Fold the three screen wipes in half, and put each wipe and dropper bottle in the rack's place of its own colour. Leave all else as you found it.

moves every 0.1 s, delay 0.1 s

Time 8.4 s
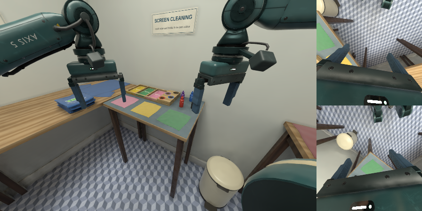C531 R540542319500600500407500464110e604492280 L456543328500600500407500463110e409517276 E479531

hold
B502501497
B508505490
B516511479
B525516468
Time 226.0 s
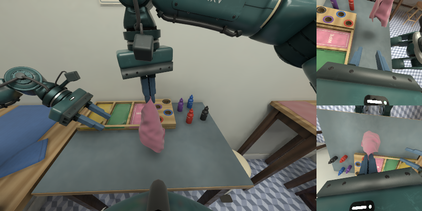C537 R495542311505600498407504465002e565501302 L456566313575566496495499400040e369536257 E500537

hold
hold
hold
hold
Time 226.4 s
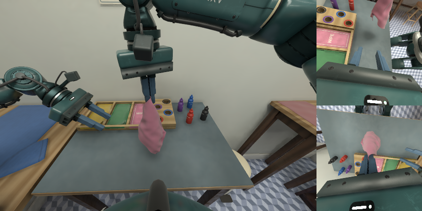C537 R495542311505600498407504465002e565501302 L456566313575566496495499400040e369536257 E500537

hold
hold
hold
hold
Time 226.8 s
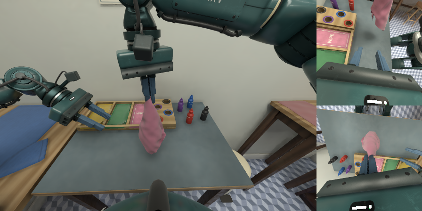C537 R495542311505600498407504465002e565501302 L456566313575566496495499400040e369536257 E500537

hold
hold
hold
hold
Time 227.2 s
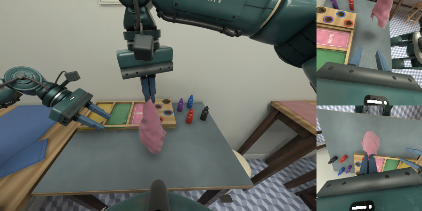C537 R495542311505600498407504465002e565501302 L456566313575566496495499400040e369536257 E500537

hold
hold
hold
hold
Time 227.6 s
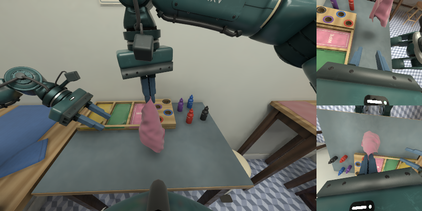C537 R495542311505600498407504465002e565501302 L456566313575566496495499400040e369536257 E500537

hold
hold
hold
hold
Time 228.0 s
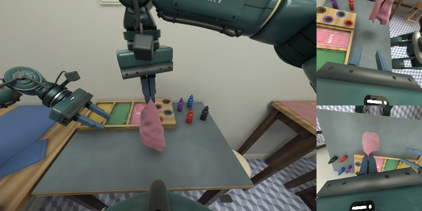C537 R495542311505600498407504465002e565501302 L456566313575566496495499400040e369536257 E500537

hold
hold
hold
hold
hold
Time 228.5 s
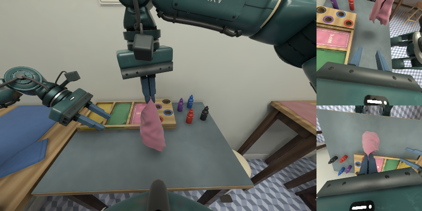C537 R495542311505600498407504465002e565501302 L456566313575566496495499400040e369536257 E500537

hold
hold
hold
hold
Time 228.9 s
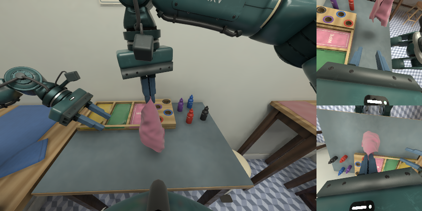C537 R495542311505600498407504465002e565501302 L456566313575566496495499400040e369536257 E500537

hold
hold
hold
hold
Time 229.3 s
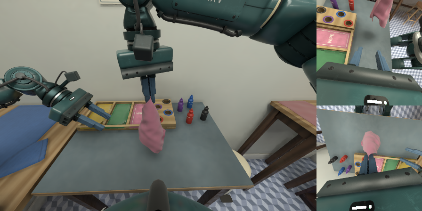C537 R495542311505600498407504465002e565501302 L456566313575566496495499400040e369536257 E500537

hold
hold
hold
hold
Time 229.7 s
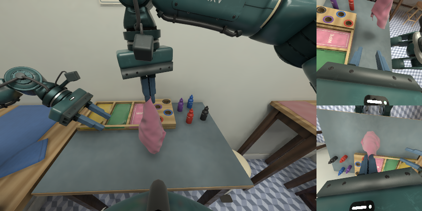C537 R495542311505600498407504465002e565501302 L456566313575566496495499400040e369536257 E500537

hold
hold
hold
hold
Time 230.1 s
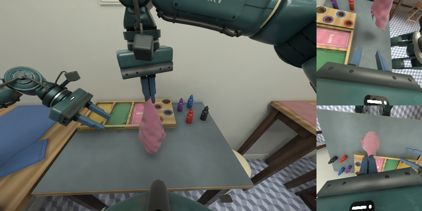C537 R495542311505600498407504465002e565501302 L456566313575566496495499400040e369536257 E500537

hold
hold
hold
hold
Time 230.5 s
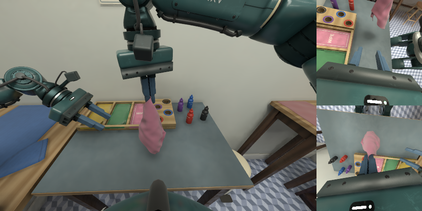C537 R495542311505600498407504465002e565501302 L456566313575566496495499400040e369536257 E500537

hold
hold
hold
hold
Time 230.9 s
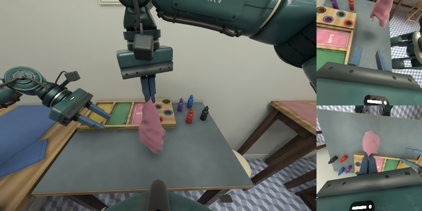C537 R495542311505600498407504465002e565501302 L456566313575566496495499400040e369536257 E500537

hold
hold
hold
hold
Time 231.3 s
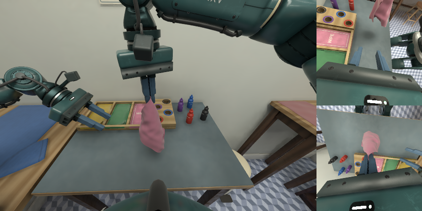C537 R495542311505600498407504465002e565501302 L456566313575566496495499400040e369536257 E500537

hold
hold
hold
hold
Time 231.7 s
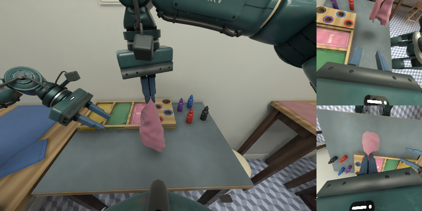C537 R495542311505600498407504465002e565501302 L456566313575566496495499400040e369536257 E500537

hold
hold
hold
hold
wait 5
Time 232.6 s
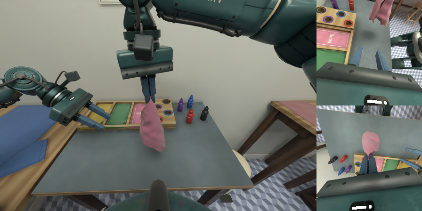C537 R495542311505600498407504465002e565501302 L456566313575566496495499400040e369536257 E500537

hold
hold
hold
hold
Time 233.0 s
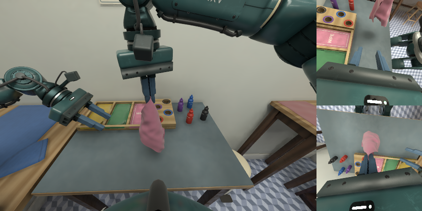C537 R495542311505600498407504465002e565501302 L456566313575566496495499400040e369536257 E500537

hold
hold
hold
hold
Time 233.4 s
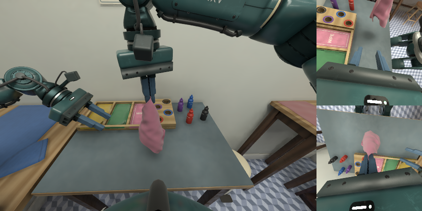C537 R495542311505600498407504465002e565501302 L456566313575566496495499400040e369536257 E500537

hold
hold
hold
hold
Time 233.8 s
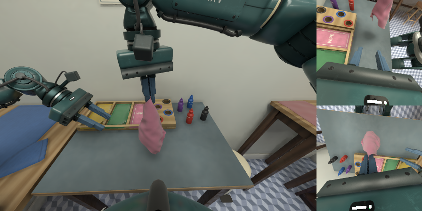C537 R495542311505600498407504465002e565501302 L456566313575566496495499400040e369536257 E500537

hold
hold
hold
hold
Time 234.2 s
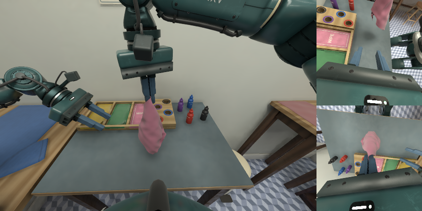C537 R495542311505600498407504465002e565501302 L456566313575566496495499400040e369536257 E500537

hold
hold
hold
hold
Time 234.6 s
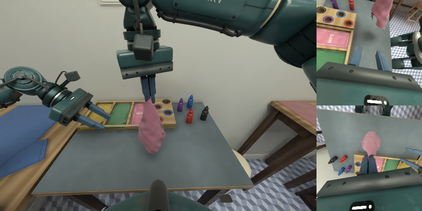C537 R495542311505600498407504465002e565501302 L456566313575566496495499400040e369536257 E500537

hold
hold
hold
hold
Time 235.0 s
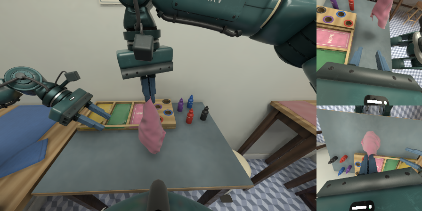C537 R495542311505600498407504465002e565501302 L456566313575566496495499400040e369536257 E500537

hold
hold
hold
hold
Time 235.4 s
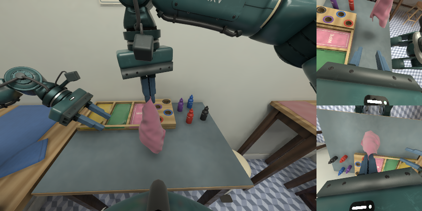C537 R495542311505600498407504465002e565501302 L456566313575566496495499400040e369536257 E500537

hold
hold
hold
hold
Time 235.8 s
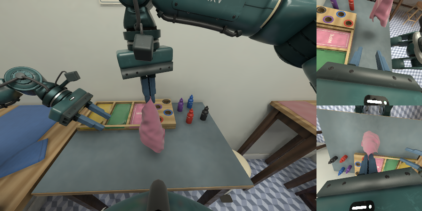C537 R495542311505600498407504465002e565501302 L456566313575566496495499400040e369536257 E500537

hold
hold
hold
hold
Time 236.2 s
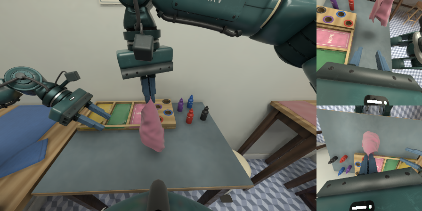C537 R495542311505600498407504465002e565501302 L456566313575566496495499400040e369536257 E500537

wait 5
L503501500500500499500
L506501499500500498503
L511501498500500496500
L516501497500500495493
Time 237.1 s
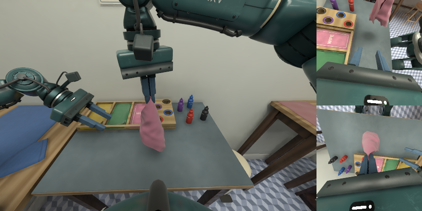C537 R495542311505600498407504465002e565501302 L458566313576565496495499400043e369536257 E500537

L521501498499501494500
L523501499499501494496
L523502499500501494500
L522502499500501493500
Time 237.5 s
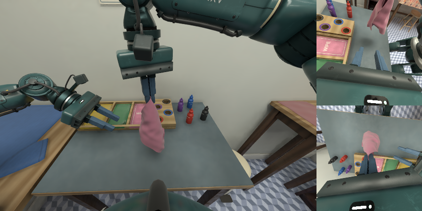C537 R495542311505600498407504465002e565501302 L466566312581559495494499400034e370537261 E500537

L522501499500501493500
L522501498499501493496
L522501498499501493500
L522501498500501494500e506500512
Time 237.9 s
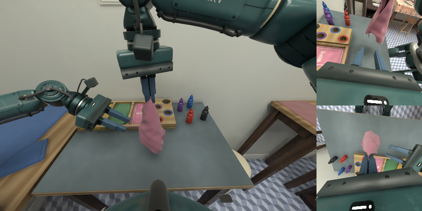C537 R495542311505600498407504465002e565501302 L475567312586550493493499400030e372538266 E500537

L520501499500500494500
R500500500 L517501499500500495500
L512501499499501496500
L508500499500501497503
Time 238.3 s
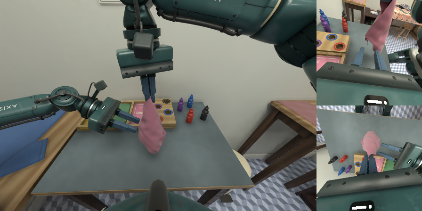C537 R495542311505600498407504465002e565501302 L484567311590543492492499400030e374539271 E500537

L504500499500500498503
L502500499500500500495
L500500500
L500500500500500500500
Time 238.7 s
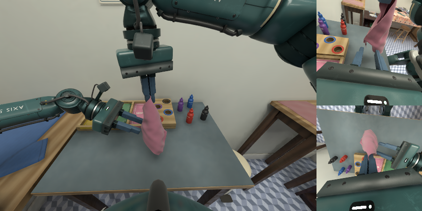C537 R495542311505600498407504465002e565501302 L486567311591540491491499400029e375540272 E500537

hold
hold
hold
hold
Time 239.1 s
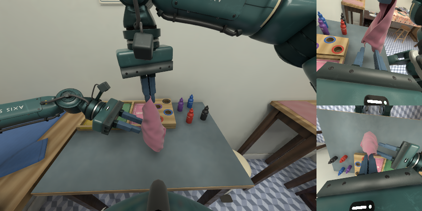C537 R495542311505600498407504465002e565501302 L486567311591540491491499400028e375540272 E500537

hold
hold
hold
hold
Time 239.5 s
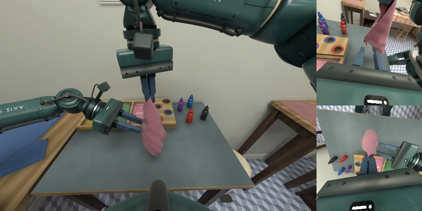C537 R495542311505600498407504465002e565501302 L486567311591540491491499400028e375540272 E500537

hold
hold
hold
hold
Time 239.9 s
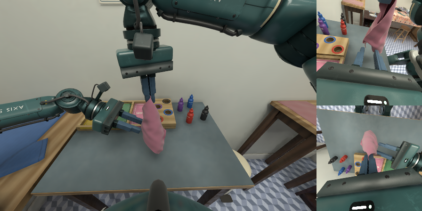C537 R495542311505600498407504465002e565501302 L486567311591540491491499400028e375540272 E500537

hold
hold
hold
hold
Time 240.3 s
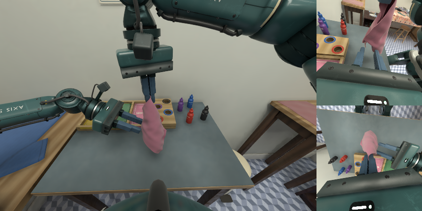C537 R495542311505600498407504465002e565501302 L486567311591540491491499400028e375540272 E500537

hold
hold
hold
hold
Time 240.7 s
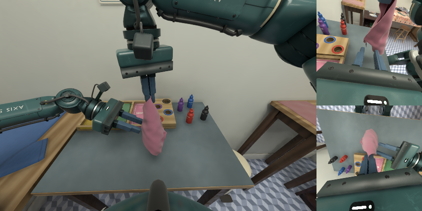C537 R495542311505600498407504465002e565501302 L486567311591540491491499400028e375540272 E500537

hold
hold
hold
hold
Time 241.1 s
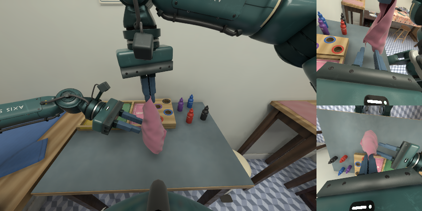C537 R495542311505600498407504465002e565501302 L486567311591540491491499400028e375540272 E500537

hold
hold
hold
L498502501500500500503
L496504501
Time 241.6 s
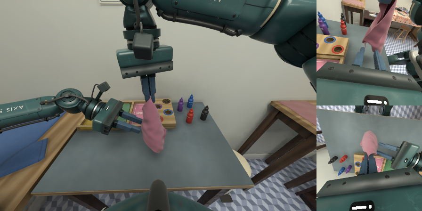C537 R495542311505600498407504465002e565501302 L486567311591540491491499400028e375540272 E500537

hold
L499501500500500500495
hold
hold
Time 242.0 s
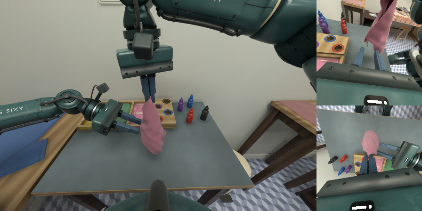C537 R495542311505600498407504465002e565501302 L485568311591540491491499400030e375540271 E500537

hold
hold
L502501500
L504502500
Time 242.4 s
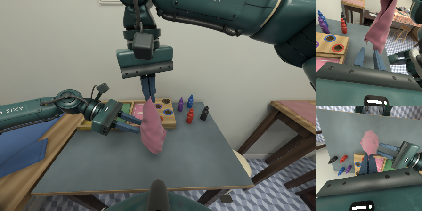C537 R495542311505600498407504465002e565501302 L485568311591540491491499400026e375540271 E500537

L506502499
L508502499500500500503
L510502500
L511502500500500500495
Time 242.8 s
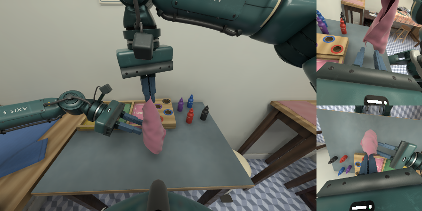C537 R495542311505600498407504465002e565501302 L487569311591540491491499400027e376540273 E500537

L512502500
L512501500500500500496
L511501500500500500497
L509501500
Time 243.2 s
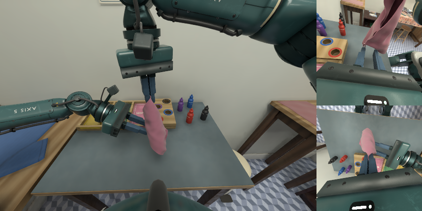C537 R495542311505600498407504465002e565501302 L493570311591540491491499400024e378540277 E500537

L507501500
L504500500
L502500500
L501500500
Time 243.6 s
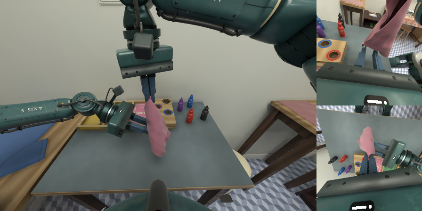C537 R495542311505600498407504465002e565501302 L496570311591540491491499400021e380540280 E500537

L500500500500500500505
L500500500
hold
L500500500500500500496
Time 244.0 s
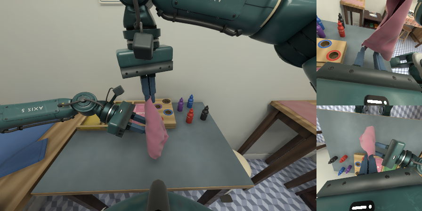C537 R495542311505600498407504465002e565501302 L496570311591540491491499400026e380540280 E500537

hold
hold
hold
hold
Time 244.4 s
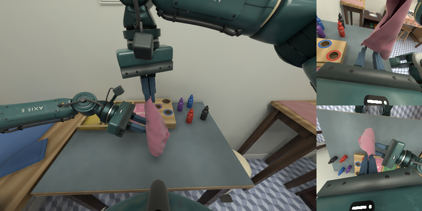C537 R495542311505600498407504465002e565501302 L496570311591541491491499400022e380540280 E500537

hold
hold
L500500500500500500504
hold
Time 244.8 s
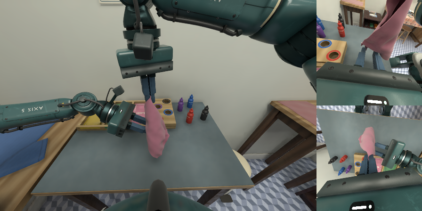C537 R495542311505600498407504465002e565501302 L496570311591540491491499400022e380540280 E500537

hold
L500500500500500500496
hold
hold
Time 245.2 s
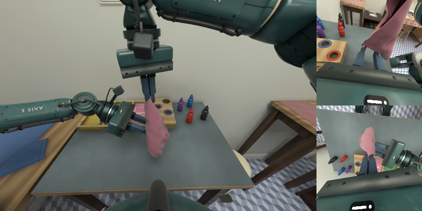C537 R495542311505600498407504465002e565501302 L496570311591540491491499400022e380540280 E500537

hold
hold
hold
L500500500500500500504
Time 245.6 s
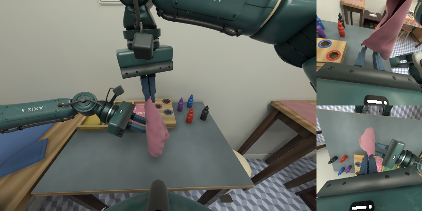C537 R495542311505600498407504465002e565501302 L496570311591540491491499400022e380540280 E500537

hold
L500500500500500500496
hold
hold
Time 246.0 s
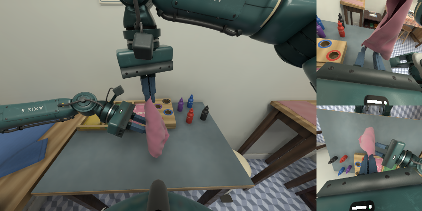C537 R495542311505600498407504465002e565501302 L496570311591541491491499400022e380540280 E500537

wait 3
R500500500499496500500e501498500 L500501500
R500500500499493500500 L500502500500500500504
R500500500500492501500 L500502500
R500501500500492500500 L500502500
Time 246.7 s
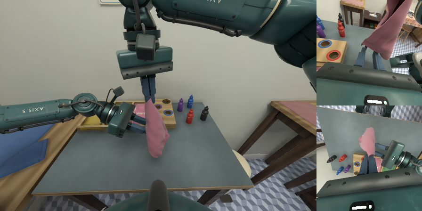C537 R495542311505600497408504460002e565501302 L496571311591540491491499400025e380541280 E500537

R500500500499492500500 L500502500500500500496
R500500500499492500500 L500502500
R500500500500492500500e501499499
R500500500500492500500e501496497
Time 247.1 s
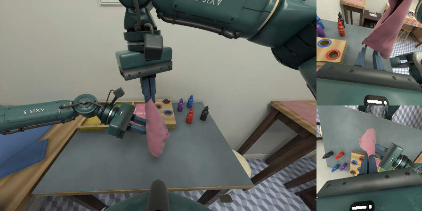C537 R495542311505600497414503450002e565502302 L496572311591540491491499400022e380541280 E500537

R500500500500492500500e501495497
R500499500499492500500e501495497
R500500500499491500500
R500500500500492501500 L500500500500500500504
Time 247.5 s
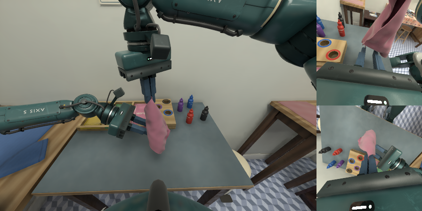C537 R495542311506600497420503440002e565500301 L496572311591540491491499400022e380541280 E500537

R500500500500492501500
R500500500500492500500 L500500500
R500500500499492500500 L500500500500500500496
R500500500499492500500
